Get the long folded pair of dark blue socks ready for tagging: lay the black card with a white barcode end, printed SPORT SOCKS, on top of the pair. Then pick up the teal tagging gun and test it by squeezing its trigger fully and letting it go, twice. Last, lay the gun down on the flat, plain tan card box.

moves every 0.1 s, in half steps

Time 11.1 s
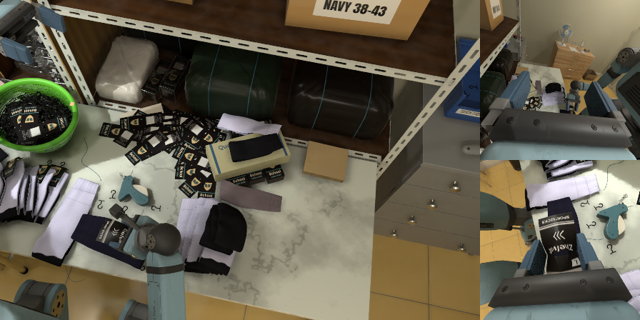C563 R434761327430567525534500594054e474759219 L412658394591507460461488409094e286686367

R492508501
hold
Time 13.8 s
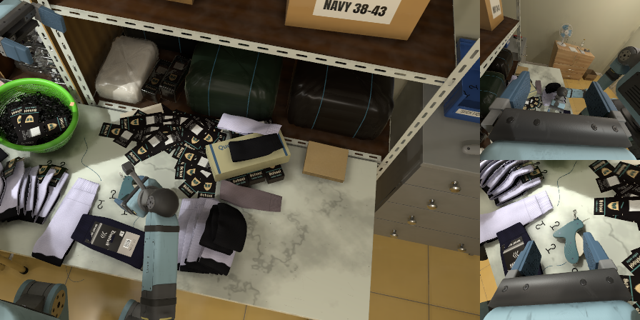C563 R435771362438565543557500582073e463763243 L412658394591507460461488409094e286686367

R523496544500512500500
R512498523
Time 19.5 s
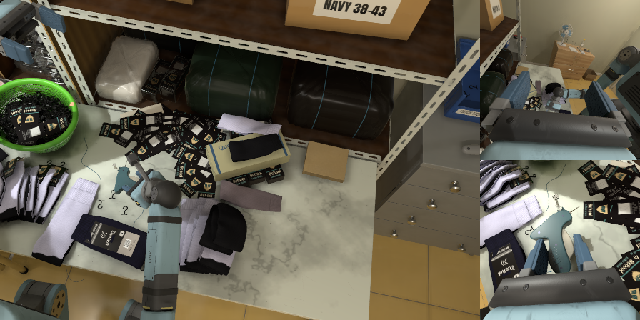C563 R436772368439565545559500581045e462763249 L412658394591507460461488409094e286686367

R500498500500500500509
hold
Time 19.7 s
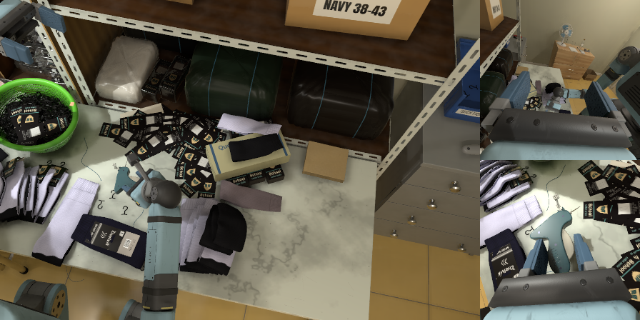C563 R436772368439565545559500581046e462763249 L412658394591507460461488409094e286686367

R500500500500500500509
hold
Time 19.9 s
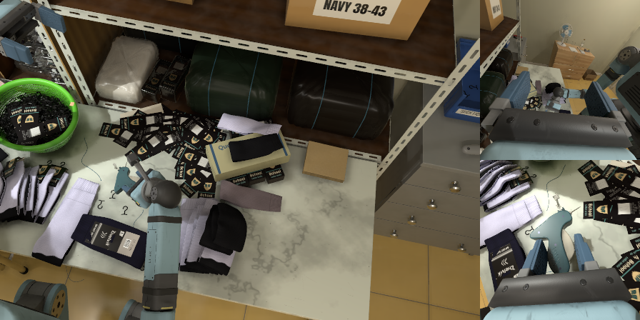C563 R436772368439565545559500581047e462763249 L412658394591507460461488409094e286686367

R500500500500500500509
hold
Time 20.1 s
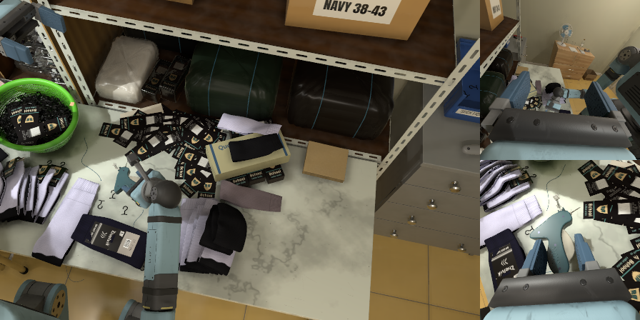C563 R436772368439565545559500581048e462763249 L412658394591507460461488409094e286686367

R500500500500500500509
R503496501
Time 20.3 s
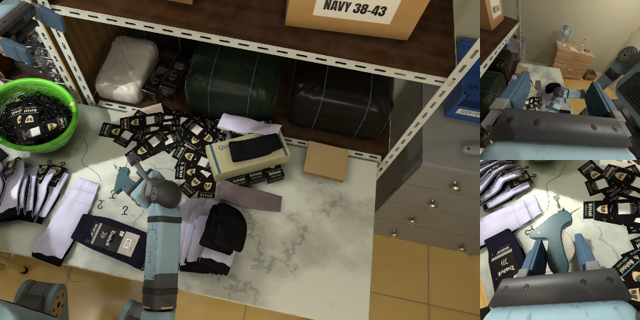C563 R436772368439565545559500581049e462763249 L412658394591507460461488409094e286686367

R522482506500506500509
R545464509500512500500e508498508
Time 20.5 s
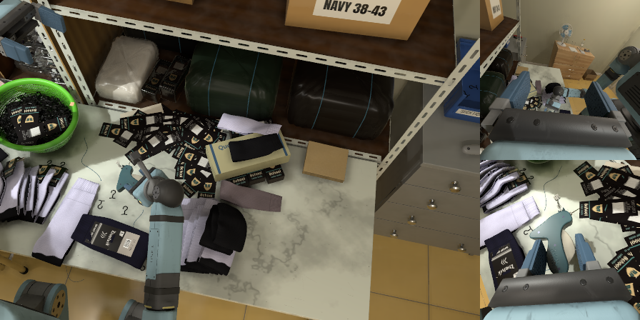C563 R439770369440565547562500579050e463763250 L412658394591507460461488409094e286686367

R566448513500516500509e512498512
R579438517500520500500e519498518
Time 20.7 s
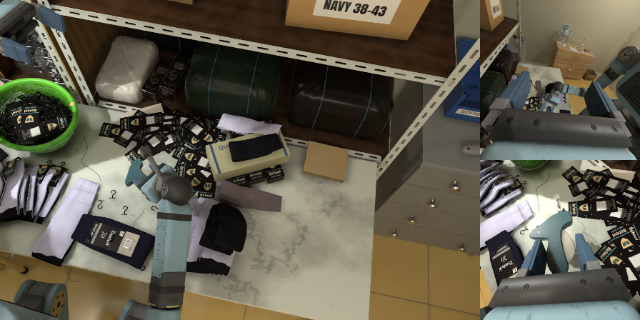C563 R447763370444565551567500574050e464763251 L412658394591507460461488409094e286686367

R583436517500522500509e525496522
R584440519500522500500e525496524
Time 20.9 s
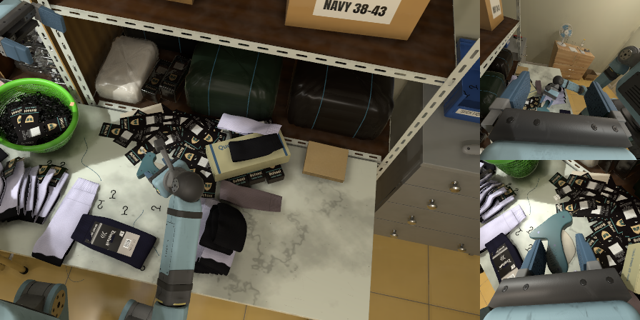C563 R457756372448565555573500568051e467762253 L412658394591507460461488409094e286686367

R591458520500524500500e525496522
R600476521500526500500e525496518
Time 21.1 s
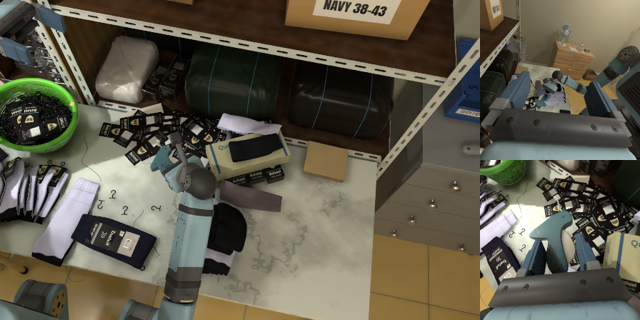C563 R467752374454565560579500561051e470762256 L412658394591507460461488409094e286686367

R604490521500528500500e523494514
R605496523500528500500e523494514
